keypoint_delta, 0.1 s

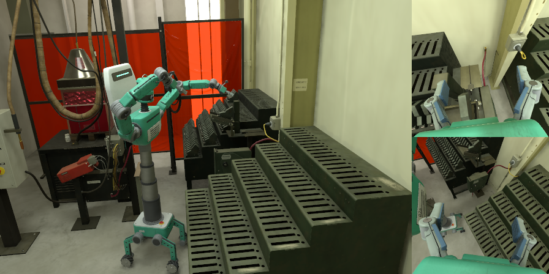R -205 395 2054, 40 67 62, 82 3 -57, 116. L 229 589 2809, 85 53 -4, 4 -15 -99, 116. Base. Camera 2025, -2 33 94, 100 5 0

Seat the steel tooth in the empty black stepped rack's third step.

R500500500 L487495517475552516473516519 B500500500
